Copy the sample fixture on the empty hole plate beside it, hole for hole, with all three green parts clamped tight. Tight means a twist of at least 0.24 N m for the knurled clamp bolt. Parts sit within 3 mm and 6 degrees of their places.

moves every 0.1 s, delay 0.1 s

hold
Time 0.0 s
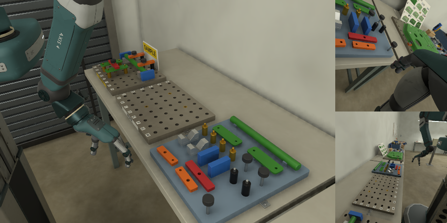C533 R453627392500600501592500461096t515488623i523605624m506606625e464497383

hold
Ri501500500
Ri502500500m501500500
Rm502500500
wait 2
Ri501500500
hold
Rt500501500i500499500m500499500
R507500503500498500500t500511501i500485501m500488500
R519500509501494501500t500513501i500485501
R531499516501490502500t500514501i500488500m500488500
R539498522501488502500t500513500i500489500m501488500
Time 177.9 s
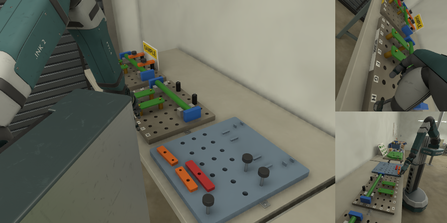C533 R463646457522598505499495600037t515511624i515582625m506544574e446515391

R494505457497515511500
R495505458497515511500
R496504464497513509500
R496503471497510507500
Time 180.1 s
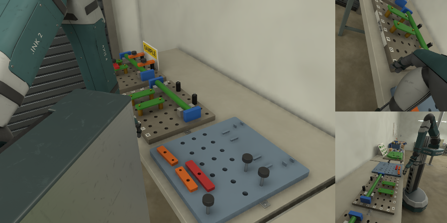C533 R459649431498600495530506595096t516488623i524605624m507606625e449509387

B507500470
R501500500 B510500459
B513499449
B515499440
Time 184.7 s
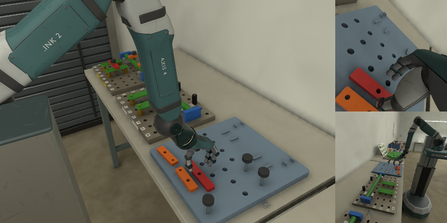C533 R516652404495600497589506546046t515519625i524579626m507580625e478511380

R501504500t500500499i500499500m500499500
R501504500t500506499i500498500m500498500
R500504500t500502500i500498500
R500503500t500505499i500496499m500497499
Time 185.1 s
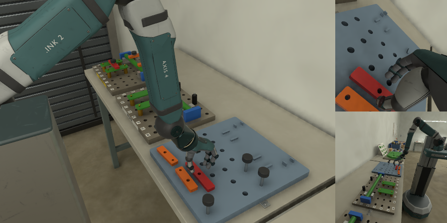C533 R517653404495600497589506546038t515521624i524573626m507574625e479513380

R500503500t500499500i500499500m500499500
R500503500i500501500
R500503500i500501500
R500502500
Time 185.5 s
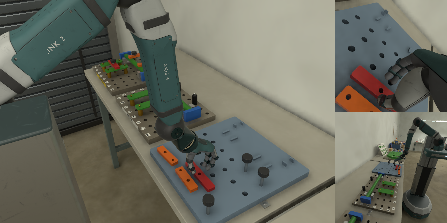C533 R517655404495600497589506546034t515523624i524571625m507572625e480514381

R500502500
hold
R500501500
hold
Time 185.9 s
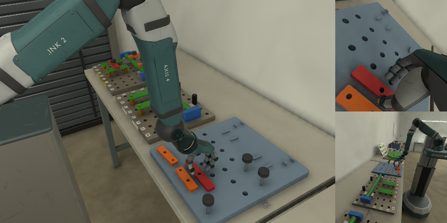C533 R517656404495600497589506546035t515522624i524571625m507572625e481515381

hold
R500503500
R500506501
R501508501
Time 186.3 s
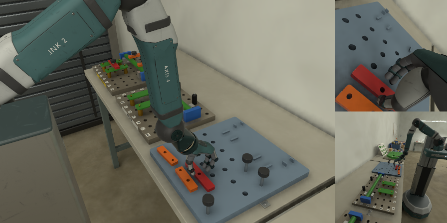C533 R517657404495600497589506546035t515522624i524571625m507572625e481515381

R501508500
R500507500
R500507500
hold
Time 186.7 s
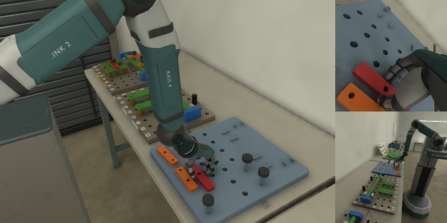C533 R517660404495600497589506546034t515522624i524571625m507572625e482518382

hold
hold
Rt500504500i500496500m500495500
hold
Rt500504500m500495500
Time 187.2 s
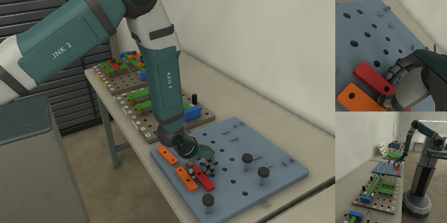C533 R517660404495600497589505546031t515523624i524569625m507569625e483519382

Rt500498500i500496500m500495500
Rt500498500i500496500m500495500
Ri500496500m500499500
Ri500496500m500501500
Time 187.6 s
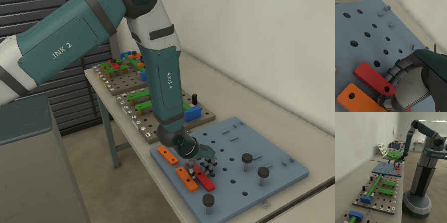C533 R517660404495600497589505546027t515522624i524565625m507564625e483519382

Ri500498500
R499500500t501507499m500496499
R499499500t501514497i499495498m499492497
Rt502519495i499492497m499490496
R500498500t501517496
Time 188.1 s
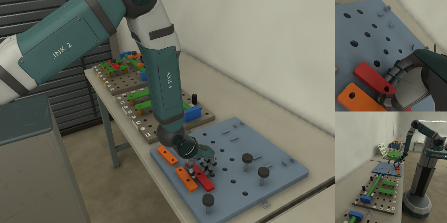C533 R517660404495600497589506546024t515525624i524563625m506563625e483519382

R500496500t501517496i499491498
R500495500m500491497
R500492500
R501487500
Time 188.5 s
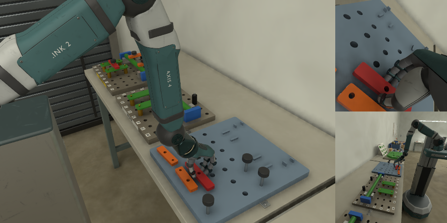C533 R517659404495600497589506546023t515525624i524563625m506563625e482518382

R500478500
R500470500
R500468500
R500471500
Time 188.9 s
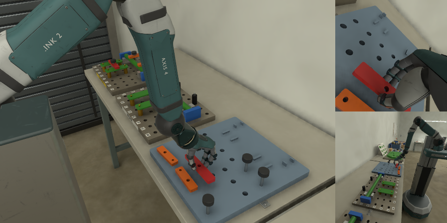C533 R517650404495600497589505546023t515525624i524563625m507563625e478511380

R500478500
R500489500
hold
hold
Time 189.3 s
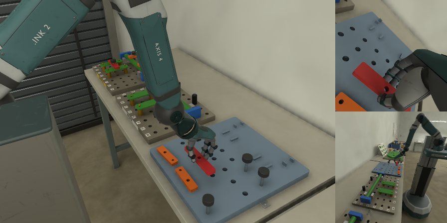C533 R517643404495600497589505546023t515525624i524563625m507563625e474504377

R500499500
B502500500
B508500500
B516500500
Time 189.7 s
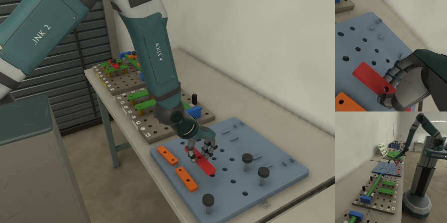C533 R517643405495600497589505546023t515525624i524563625m507563625e474504378

B526500500
B534500500
B542500500
B549500500
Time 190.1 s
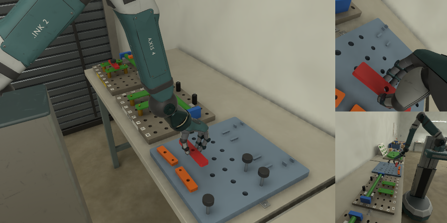C533 R512643415495600497588505546023t515525624i524563625m507563625e469504387

B556500500
B561500500
B566500500
B570500500
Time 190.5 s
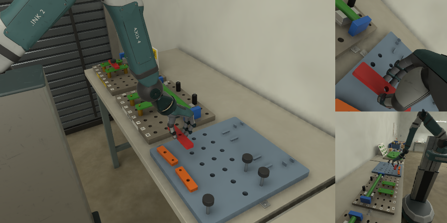C533 R502643437495600497588505546023t515525624i524563625m507563625e460504407

B571500500
B572500500
B573500500
B572500500
